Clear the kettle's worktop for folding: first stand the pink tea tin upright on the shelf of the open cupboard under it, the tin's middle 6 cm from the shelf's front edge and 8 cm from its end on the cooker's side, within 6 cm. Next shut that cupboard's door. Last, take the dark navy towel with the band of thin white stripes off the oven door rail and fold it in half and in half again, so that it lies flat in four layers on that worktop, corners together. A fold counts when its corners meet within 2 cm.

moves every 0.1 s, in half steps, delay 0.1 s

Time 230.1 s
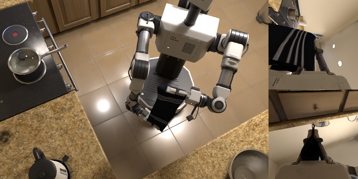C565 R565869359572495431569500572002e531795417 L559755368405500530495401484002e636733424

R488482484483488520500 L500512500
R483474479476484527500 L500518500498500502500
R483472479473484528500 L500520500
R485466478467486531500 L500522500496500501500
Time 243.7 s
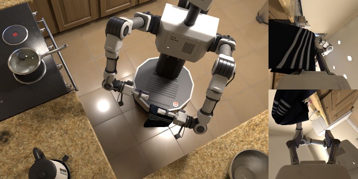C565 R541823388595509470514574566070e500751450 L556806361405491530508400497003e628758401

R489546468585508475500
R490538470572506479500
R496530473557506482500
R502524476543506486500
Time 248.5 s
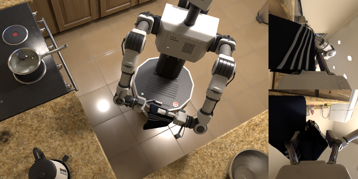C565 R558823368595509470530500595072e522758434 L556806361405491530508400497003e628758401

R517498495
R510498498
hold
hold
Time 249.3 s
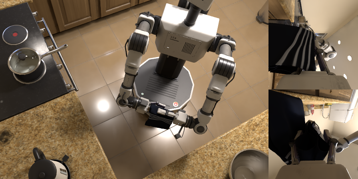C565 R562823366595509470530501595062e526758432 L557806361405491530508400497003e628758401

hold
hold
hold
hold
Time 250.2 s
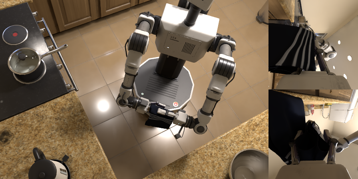C565 R562823366595509470530501595062e526758432 L557806361405491530508400497003e628758401

hold
R502498502500500500490
R502498502500500500490
R500498502500500500490
R500498502500500500497
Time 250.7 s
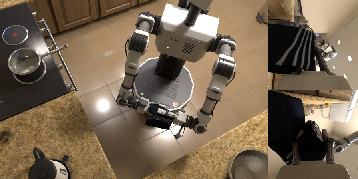C565 R562823366595509470530500595051e526758432 L557806361405491530508400497003e628758401

hold
hold
hold
R502500502
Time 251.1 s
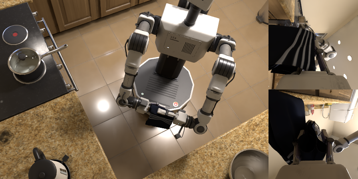C565 R562823366595509470530500595048e526758432 L557806361405491530508400497003e628758401

hold
hold
hold
hold
hold
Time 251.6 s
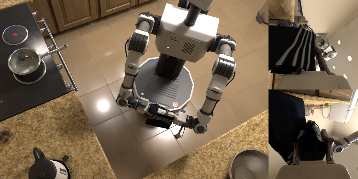C565 R562823366595509470530500595048e526758432 L557806361405491530508400497003e628758401

hold
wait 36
R502498502500500500490
R502498500
R500498500500500500490
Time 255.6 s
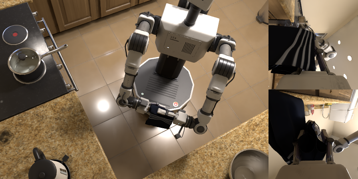C565 R562823366595509470530500595044e526758432 L557806361405491530508400497003e628758401

R500498500500500500490
R500498500
R500498500500500500497
hold
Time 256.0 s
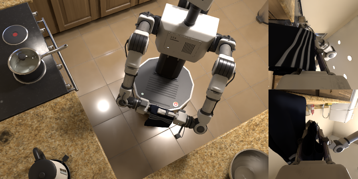C565 R562823366595509470530500595025e526758432 L557806361405491530508400497003e628758401

hold
hold
hold
hold
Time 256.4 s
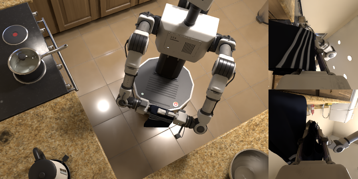C565 R561823366595509470530500595025e526759432 L557806361405491530508400497003e628758401

hold
hold
hold
hold
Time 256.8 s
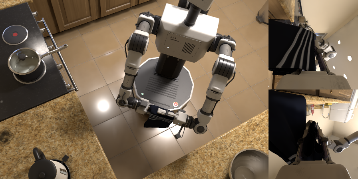C565 R561823366595509470530500595025e526759432 L557806361405491530508400497003e628758401

hold
hold
hold
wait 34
R502498502500500500493
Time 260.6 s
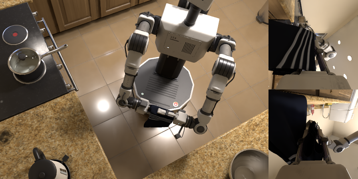C565 R561823366595509470530500595025e526759432 L557806361405491530508400497003e628758401

hold
hold
hold
hold
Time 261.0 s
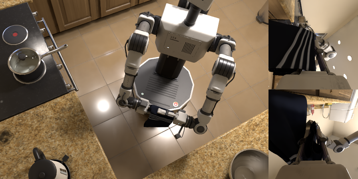C565 R561823366595509470530500595018e526759432 L557806361405491530508400497003e628758401

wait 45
R501498504500500500494
hold
hold
hold
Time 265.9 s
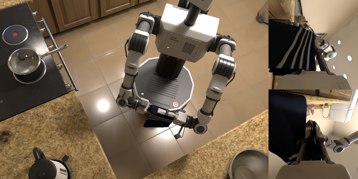C565 R562823366595509470530500595012e526758432 L557806361405491530508400497003e628758401

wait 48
R502498502500500500494
R502498502500500500494
R500498502500500500494
hold
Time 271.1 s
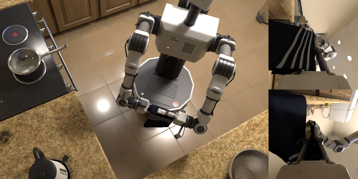C565 R562823366595509470530500595004e526758432 L557806361405491530508400497003e628758401

hold
R502500502
hold
hold
R502498502
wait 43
R504494511517502495500
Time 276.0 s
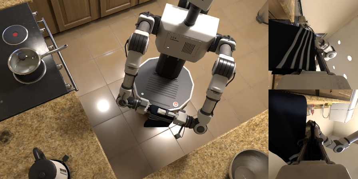C565 R562823366595509470530500595003e526758432 L557806361405491530508400497003e628758401

R507488519534504489500 L502498502502500500500
R510482526545504487500 L501498504504502499500
R510480526549504485500 L501500506507502497500
R511478524551504484500 L501500506509500497500
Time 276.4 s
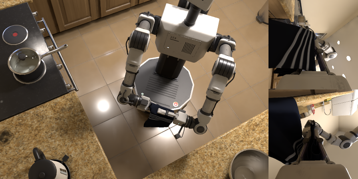C565 R563821369595509469532479592003e527755434 L557806361405491531508400495003e628758401

R509476522553504484500 L503500507513500496500
R509472524557504482500 L503500507517502495500
R510468526562504481500 L503502509521502493500
R512464526564506479500 L502504512528502490500
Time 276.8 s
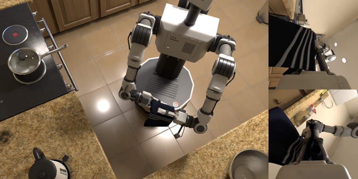C565 R564817373595509469530442576003e529750438 L557806362405491531505401486003e628758401

R512462524566506478500 L504504515536504489500
R511464522568506478500 L505506517540504488500
R507466517568504478500 L505508517543504486500
R506472511564504479500 L505508517547504485500
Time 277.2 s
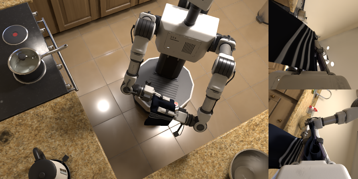C565 R567809378595509469520408533003e532744443 L558808365405491530496409460003e627757402

R505476509562504479500 L505510521551506484500
R505478507562506479500 L507512523557506482500
R505478507562506481500 L506514525560506481500
R503482507555504482500 L506514525557506482500
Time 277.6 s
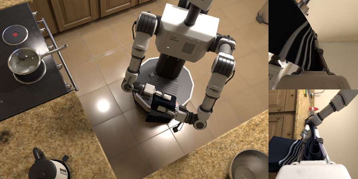C565 R568804379595509469507400494003e534741446 L558810368405491530485427433003e627756402

R503486505549504483500 L506514525555506482500
R502490502543504486500 L507512521551506484500
R502492502536504487500 L505510519547504485500
R502492502532502489500 L505508519542504488500
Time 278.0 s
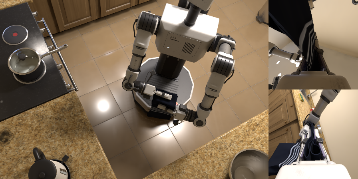C565 R568801380595509470494410456003e535739448 L560813373405491531474466410003e626756403

R500494502528502490500 L505508519538504488500
R500496500525502494500 L505508517536504489500
R500496500519502495500 L504506515532504491518
R502496500511502496500 L502504510519502493500
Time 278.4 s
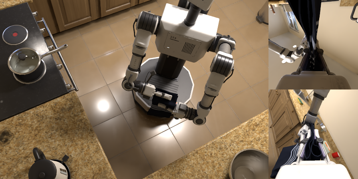C565 R568800380595509470488421439003e535739448 L561815376405491530470494405003e625756404

L501502506507502497536
hold
L502502502500500500520
L508504499
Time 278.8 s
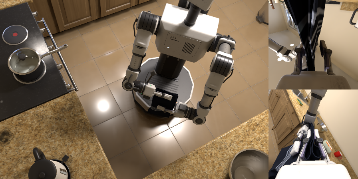C565 R568800379595508469486423437003e535739448 L561816377405491531469500405040e625756404

L514506498500500500521
L523508495
L531508493500500500503
L540508488
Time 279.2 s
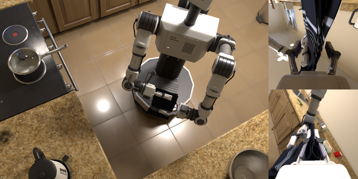C565 R568800379595508469486423437003e535739448 L564818376405491531469500405074e627757402

L548510487498498500500
L557512484498498498500
L561510483499498496500
L564508481499496496500
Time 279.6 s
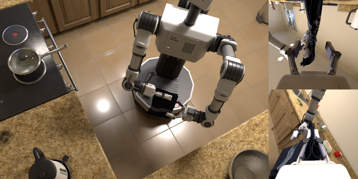C565 R568800379595508469486423437003e535739448 L573820373405492529470500404074e637757397

L563506483499496496503
L560502489499494496500
L557498497499492496500
L557496509497488493500
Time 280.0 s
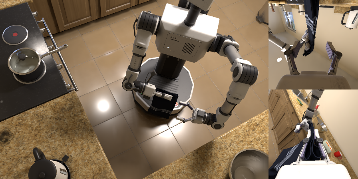C565 R568800379595508469486423437003e535739448 L587822369403495525475500403077e653757394

L560496519499484494500
L561492527499482494500
L558490531499482494500
L535492522499488496500
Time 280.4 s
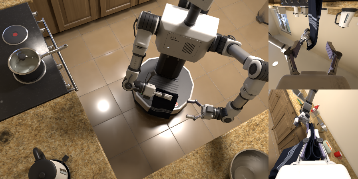C565 R568800379595508469486423437003e535739448 L600821372401498514486500401077e671753397

L513496510
R496500501502500500500
hold
hold
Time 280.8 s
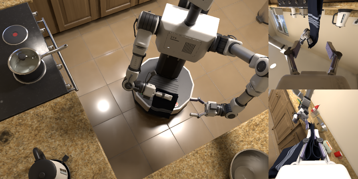C565 R568800379595509469486424437003e535739448 L603820374400500510490500400077e680751400

R501498504
hold
hold
R497500504
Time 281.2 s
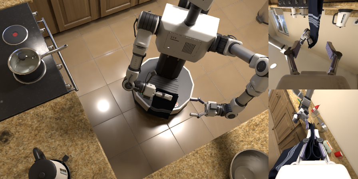C565 R568800379595509469487424437003e535739448 L603820374401500510490500401077e680751400

hold
hold
hold
hold
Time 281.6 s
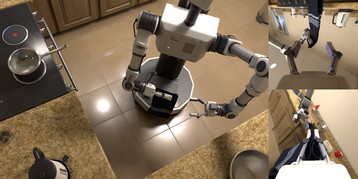C565 R568801379595509469487424437003e535739448 L603820374401500510490500401077e680751400

hold
hold
hold
hold
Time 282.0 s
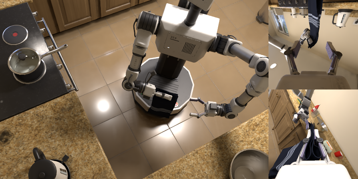C565 R568801379595509469487424437003e535739448 L603820374401500510490500401077e680751400

hold
hold
hold
hold
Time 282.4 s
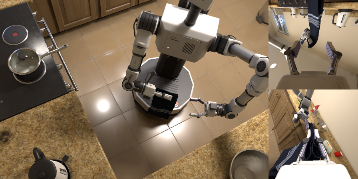C565 R568800379595509469487424437003e535739448 L603820374401500510490500401077e680751400

hold
hold
hold
hold
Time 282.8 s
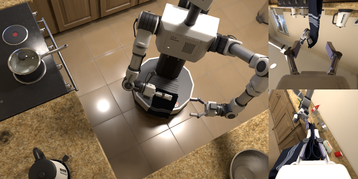C565 R568801379595509469487424437003e535739448 L603820374401500510490500401077e680751400

hold
hold
hold
hold
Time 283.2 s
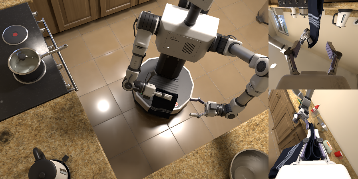C565 R568801379595509469487424437003e535739448 L603820374401500510490500401077e680751400

hold
hold
hold
hold
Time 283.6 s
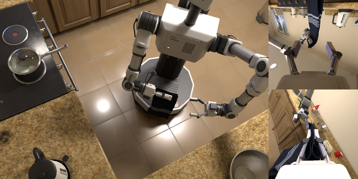C565 R568801379595509469487424437003e535739448 L603820374401500510490500401077e680751400

hold
hold
hold
hold
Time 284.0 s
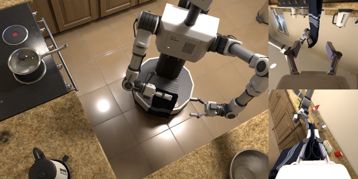C565 R568801379595509469487424437003e535739448 L603820374401500510490500401077e680751400

hold
hold
hold
hold
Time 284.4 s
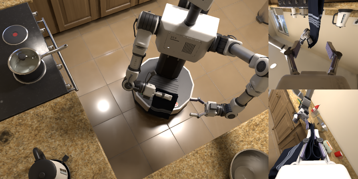C565 R568801379595509469487424437003e535739448 L603820374401500510490500401077e680751400

hold
hold
hold
hold
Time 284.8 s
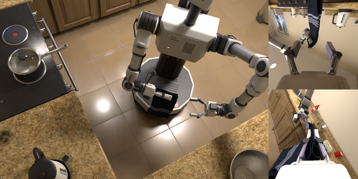C565 R568801379595509469487424437003e535739448 L603820374401500510490500401077e680751400

hold
hold
hold
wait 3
R493494495498504500500
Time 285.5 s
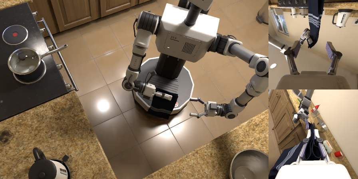C565 R568801379595509469487424437003e535739448 L603820374401500510490500401077e680751400

R486488488496508501500
R481484481496512501500
R477482478496514501500
R474480474494516501500
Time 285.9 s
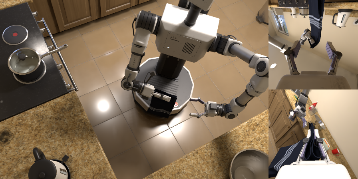C565 R566799377593509465484423439003e533738449 L603820374401500510490500401077e680751400

R468478471494518501500
R462474468493522503500
R458472467493524503500
R451470464491526503500
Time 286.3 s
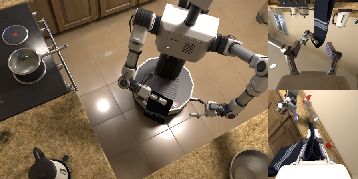C565 R559794369587508451477419445003e530737452 L603820374401500510490500401077e680751400

R443470461491528505500
R433468461491530505500
R427466462491534505500
R417464463493538503500
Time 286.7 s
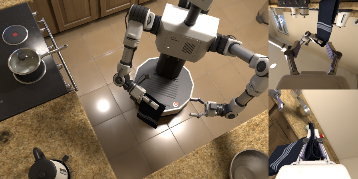C565 R548789362578508437471416454003e525735455 L603820374401500510490500401077e680751400

R408464464496540501500
R400464468498542500500
R391466471498544500500
R380468478498548500500
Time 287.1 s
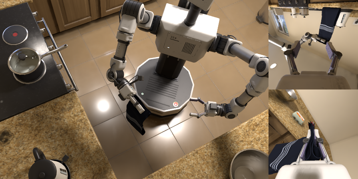C565 R527781353555506417460414467003e517734461 L603820374401500510490500401077e680751400

R375472483498550500500
R368474492498552498500
R363478499498554498500
R361484507498554500500
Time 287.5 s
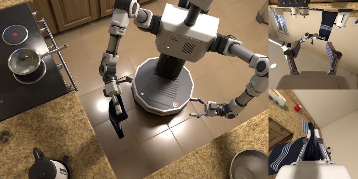C565 R504776350529505404452414481003e509733468 L603820374401500510490500401077e680751400

R360488513498556500500
R363494522498556498500
R364498528498554498500
R370498533498552498500
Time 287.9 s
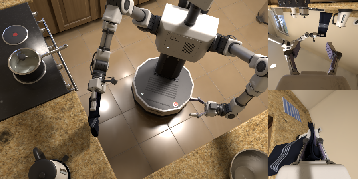C565 R472774353488503401448415504003e500735473 L603820374401500510490500401077e680751400

R375498537498550498500
R382500541498546498500
R390502544498544498500
R400504545498540498500
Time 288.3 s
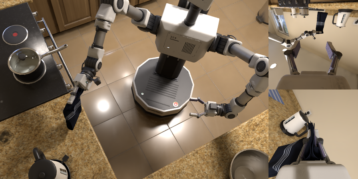C565 R447774360458502409450416521003e493738477 L603820374401500510490500401077e680751400

R408506545498536500500
R416508544498530500500
R425508541498528500500
R435508541498524500500
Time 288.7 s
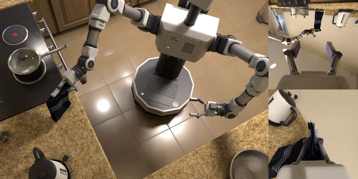C565 R430776368440502420455417532004e487741480 L603820374401500510490500401077e680751400

R444508538498522500500
R452506535498518500500
R457504532498516500500
R464502527498512500500
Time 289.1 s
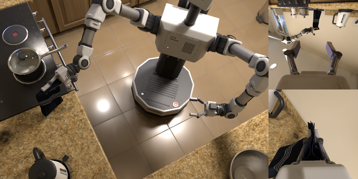C565 R417778376429501430460418540004e482745482 L603820374401500510490500401077e680751400

R470502526498510500500
R474500522498508500500
R479498521498508500500
R483498518500506502500
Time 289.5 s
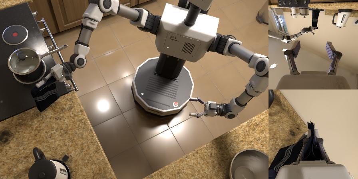C565 R411779380425500434462418543003e479747484 L603820374401500510490500401077e680751400

R488498514500504502500
R493498509
R499498504500502500500
R502498502500502500500
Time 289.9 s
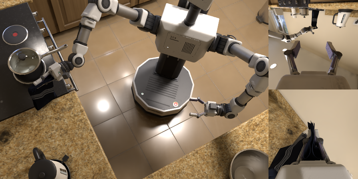C565 R407779383423500436464418544003e477748485 L603820374401500510490500401077e680751400

R504496503
hold
hold
hold
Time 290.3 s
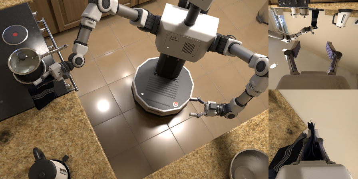C565 R407779383422500437464418545003e478748485 L603820374401500510490500401077e680751400

hold
hold
hold
hold
